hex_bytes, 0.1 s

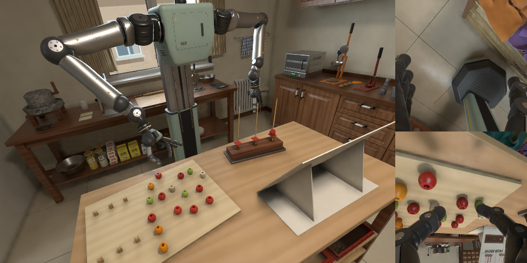R -199 505 652, 44 84 -32, 60 0 80, 41, tips 0 -31 145, 23 102 129, 0 28 146, -23 102 129. L 377 546 1215, 11 99 -13, -45 -7 -89, 126, tips 0 76 145, 23 -74 147, 0 -74 147, -23 -74 147. Base. Camera 1431, -5 50 87, 100 9 0

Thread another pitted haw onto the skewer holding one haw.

85E7477D0800800800AAF800800800800800800800800800800800800800800800800800800000800800800800800800800800800800800800800800800
